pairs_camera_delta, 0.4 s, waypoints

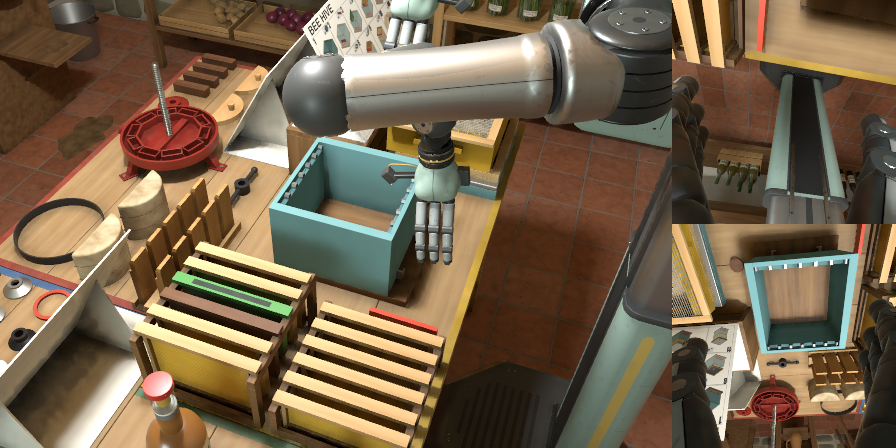R 136 -301 1186, 1 72 69, -37 64 -67, 126, tips 0 -75 145, 23 74 147, 0 74 147, -23 74 147. L 190 7 1191, 15 78 61, 29 -62 73, 126, tips 0 76 145, 23 -74 147, 0 -74 147, -23 -74 147. Base. Camera 1084, -1 -72 -69

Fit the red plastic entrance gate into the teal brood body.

R: position x=+0 y=+0 z=+0 | L: position x=-62 y=+23 z=-31 rotation rx=-8.9 ry=-5.3 rz=+13.6 | base forward=+0 left=+0 turn_left=+0.0
